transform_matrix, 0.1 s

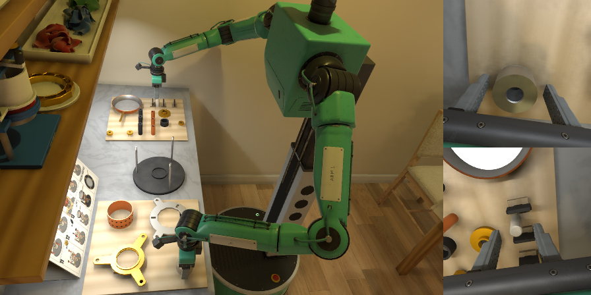R 544 -505 86, 0 0 -100, 0 -100 0, 46. L 458 428 34, 0 0 -100, -7 -100 0, 78. Base. Camera 562 965 1015, -21 -73 -65, -98 15 14
right matrix: 1.000 0.000 -0.004 0.544 0.000 -1.000 0.003 -0.505 -0.004 -0.003 -1.000 0.086; gripper: 0.046
left matrix: 0.997 -0.071 0.004 0.458 -0.071 -0.997 0.001 0.428 0.004 -0.002 -1.000 0.034; gripper: 0.078
base: 0.000 0.000 0.000

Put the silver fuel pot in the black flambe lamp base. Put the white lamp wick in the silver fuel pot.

right matrix: 1.000 0.000 0.000 0.544 0.000 -1.000 -0.002 -0.504 0.000 0.002 -1.000 0.068
left matrix: 0.997 -0.071 0.005 0.458 -0.071 -0.997 0.001 0.428 0.005 -0.001 -1.000 0.034
